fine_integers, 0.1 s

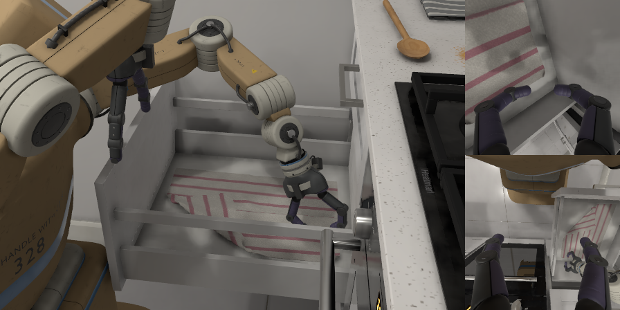R 285 54 834, -3 0 -100, 0 100 0, 126, tips 0 -74 146, 0 74 147. L 604 238 501, 43 -20 -88, 84 -27 47, 34, tips 0 25 130, 0 -25 131. Camera 542 -623 1245, -13 83 -55, 99 15 0
28485,5370,83388,-9,-31121,-24,12610,0,-7438,14612,0,7362,14674,60354,23773,50148,21915,15679,3366,3399,0,2540,13022,0,-2518,13085

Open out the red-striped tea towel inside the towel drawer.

28473,5370,83390,-11,-31121,-23,12610,0,-7436,14613,0,7360,14675,59322,24500,52162,21296,16782,3245,3408,0,2511,13024,0,-2541,13084
